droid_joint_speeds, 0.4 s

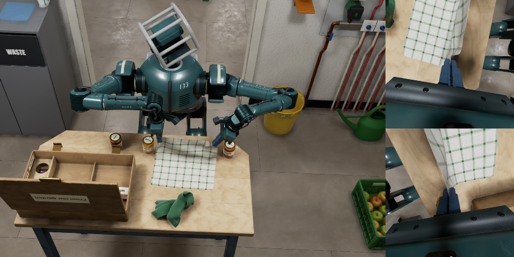R joints 115 26 -89 116 113 -87 2, 338 -34 121, 5 7 -100, 100 -4 5, 2. L joints 99 75 -76 125 121 -82 -37, 346 208 119, 4 -49 -87, -100 0 -4, 2. Torso joints 255. Base. Camera 1549 97 1586, -66 1 -75, -3 100 3

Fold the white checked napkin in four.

[-0.16, -0.02, -0.04, -0.36, 0.07, -0.10, -0.32, 0.99, 0.04, -0.33, -0.21, -0.44, 0.04, -0.15, -0.22, 1.00, -0.002, 0.000, 0.000, 0.000]
